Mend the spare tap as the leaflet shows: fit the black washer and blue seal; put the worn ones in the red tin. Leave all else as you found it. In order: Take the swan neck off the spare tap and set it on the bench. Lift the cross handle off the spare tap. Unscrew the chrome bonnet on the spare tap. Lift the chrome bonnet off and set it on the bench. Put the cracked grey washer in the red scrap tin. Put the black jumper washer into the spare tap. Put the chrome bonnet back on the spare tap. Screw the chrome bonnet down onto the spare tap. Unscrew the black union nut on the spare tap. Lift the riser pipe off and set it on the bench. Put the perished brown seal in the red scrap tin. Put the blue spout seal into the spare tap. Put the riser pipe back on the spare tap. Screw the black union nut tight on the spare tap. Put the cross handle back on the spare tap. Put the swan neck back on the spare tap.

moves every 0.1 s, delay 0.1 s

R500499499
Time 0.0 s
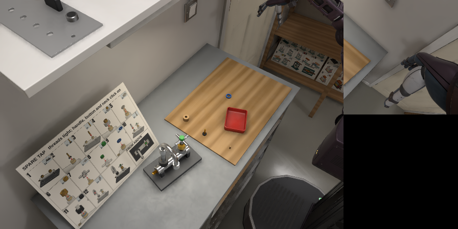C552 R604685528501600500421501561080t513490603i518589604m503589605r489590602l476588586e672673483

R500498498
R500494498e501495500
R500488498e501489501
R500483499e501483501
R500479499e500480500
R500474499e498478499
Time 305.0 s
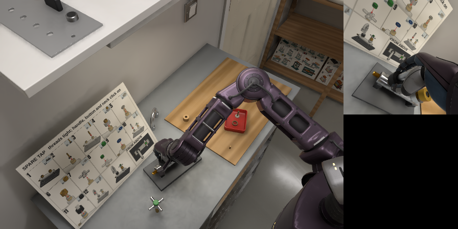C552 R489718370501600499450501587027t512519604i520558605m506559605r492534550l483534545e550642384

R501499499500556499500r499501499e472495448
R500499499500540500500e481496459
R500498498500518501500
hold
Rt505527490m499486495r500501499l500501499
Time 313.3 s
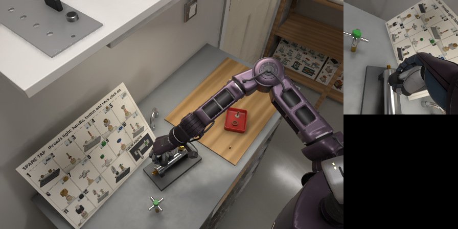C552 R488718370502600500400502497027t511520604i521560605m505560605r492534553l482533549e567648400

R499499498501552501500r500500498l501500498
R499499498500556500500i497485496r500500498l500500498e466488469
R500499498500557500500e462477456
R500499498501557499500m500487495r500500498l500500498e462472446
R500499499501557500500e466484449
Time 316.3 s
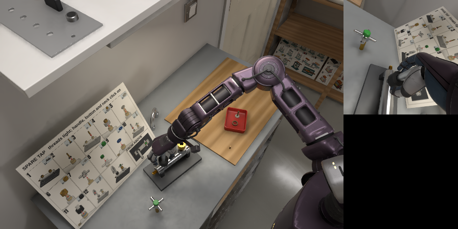C552 R488718370501600501404501472042t512512604i520567606m505566605r492534555l482533549e566644399

hold
R500500499500501500500t500512500i500488500m500488500
R500499499500503500500
R500499499500504500500t501504499i500498499m500498499
R500499498501506500500t501512497i499498499m500497498r500500498l500500499e500498499
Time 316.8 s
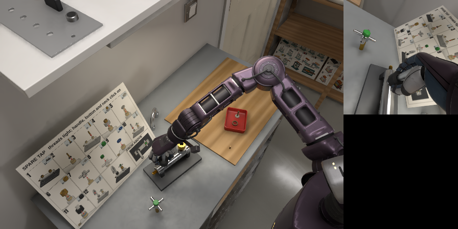C552 R488718370501600500404501473030t512517605i520559606m506559606r492534555l482533550e566644399

R501500498501516500500t502523493i499492497m499492496l500500498e499501500
R500500498500527500500t503528490i499487496m499488495r500500497l501500498e499508503
R499499498500533501500t503523493i499489497m499489496l501501498
R499499499500541501500t503522494m500488497r500500498l501501498
R499499499500550500500t504525492i498488497m500487496r500500498l500500498
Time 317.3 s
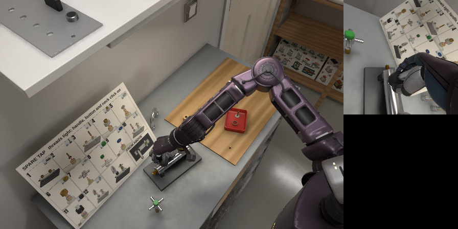C552 R488718370501600500400501508027t512520604i520559605m505560605r492534553l483533548e565646399

R499499499500555500500t504528490i498487497m500486495r500500498l500500498e469496474
R499499498501556500500t504529490r500500498l500500498e465491465
R500499498501557500500r500500498e463483454
R500499499501557500500m499486495r500501498l500501498e465483449
R500499499501557500500e469492451
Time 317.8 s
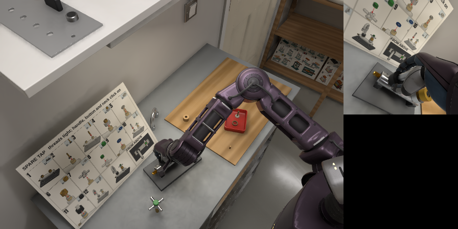C552 R489718370501600499450501587027t512519604i520559605m506560605r492533550l482533545e550642384

R501499499500555499500e473496450
R501499499500540500500t505529489r499501499l500501499e481496459
R500498498500519500500
R501499499500504500500
R501499499t504527490r500501499
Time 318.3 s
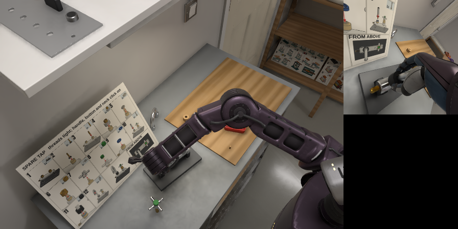C552 R489718370500600499525501597027t512520604i520559605m505560605r492535548l482535543e539640363

Rt503519495i499491498m500490497
R501499499500499500500t501509498i499496499m500495498
R501499499500497500500t500499500i500501500m500501500r500499501
R501500499500481500500t500498500i500502500m500502500e508499517
R501500499500460500500t500496500i500504500m500504500e519501538
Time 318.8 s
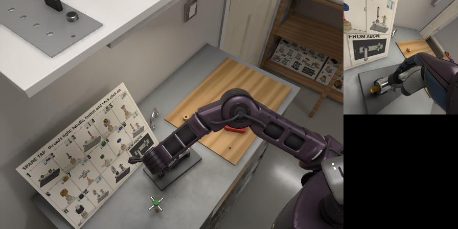C552 R489718370500600499523501597029t513518604i520560605m505561605r492535547l482535543e539639364

R500499500500447500500t499493500i500507500m500507500r500500502l500499501
R500499500500443500500t500494500i500506500l500498505e529494538
R501500498499442500500t500497500i500502500m500502500r500499505l500499504e533507546
R501500498499443500500m500499500r500499503e536515548
R500500500499443500500t500501500l500500501
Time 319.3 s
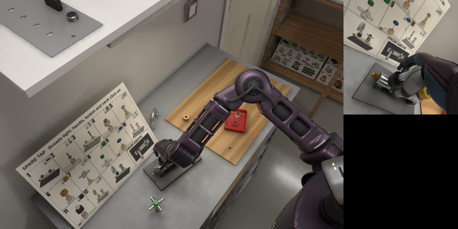C552 R489718370502600500438501579043t512511605i520567605m505568605r492534550l482533546e552639384

R501500499500444500500r500500502l500500501
R501500498500450500500l500500501
R501500499499460500500l500500501
R499500500499466500500r500500502l500500501
R499499500499472501500
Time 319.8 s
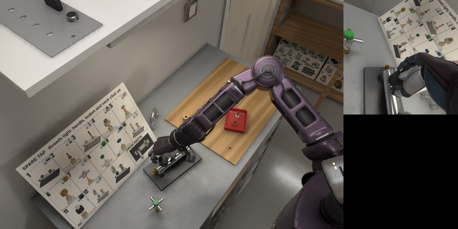C552 R488718370502600501400502497041t513512605i520567605m505566605r492534554l481534548e565642397

R499499499500484501500l501499502
hold
R500499498500499500500
hold
R500500499
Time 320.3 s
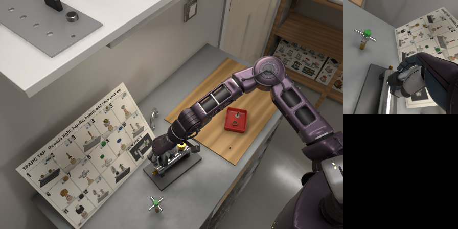C552 R488718370501600501404501471041t513512605i520567605m505566605r492534555l482533550e566645399

hold
Rt500508500i500491500m500491500
R500500498500502500500t500504500i500498500m500498500
R501500498500503500500t500501500i500498500m500498500
R501499499500504500500t500499500i500494500m500494500
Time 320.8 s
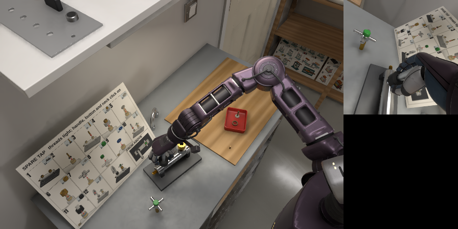C552 R488718370501600501404501473033t512516605i520562606m505562606r492534555l482533550e566645399

R500499499500508500500i500494500m500494500e499496498
R500500498501519499500i500494500m500499500e498501499
R501501499501528499500t501511498i499495498m500495497r500500499l500500499e498509502
R501500500500534501500t502522495i498490497m499489496r500500498l500500498
R501499500500543501500t503530490i498486495m499485494r500500497
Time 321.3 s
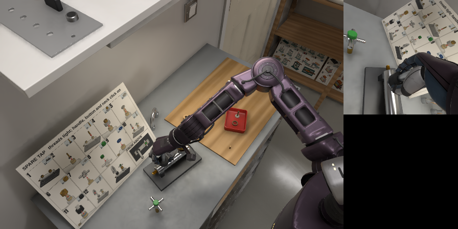C552 R488718370502600500400502504028t513518604i521558605m505560605r492534555l482533550e566645399

R500499499501552500500t502527490i498485495l501500498
R500499499501556500500t502528490i497483495m500484494r500500498l501501498e468495473
R500499499501556501500i497484495r500500498e466490465
R501499499501556500500r500500498l500500498e465481453
R501499499501556500500e467484450
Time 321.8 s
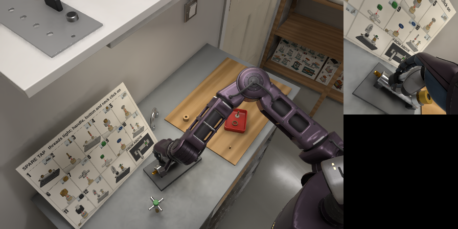C552 R489718370501600499445501584026t513519604i521557605m505559605r492534551l483533546e553644388

R501499499501556500500r500500498l500500498e470493452
R502499499500553500500e474496451
R501498498500536500500e483497463
Rr500501498l500501499
hold
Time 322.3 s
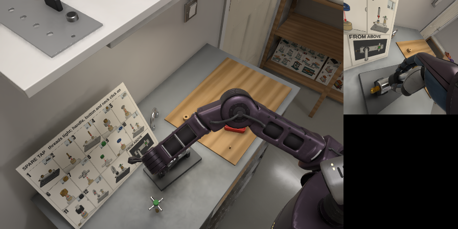C552 R489718370501600499525501597026t512519604i521557605m505559605r492534549l482533544e539640364

hold
R501499498500498500500t503523493i498487497m500487496
R502499498500493500500t501509498i499495499m500495499e503499506
R502499499500474500500t500499500i500501500m500501500e512498524
R501500499500454500500t499497500i500503500m500503500e521500541
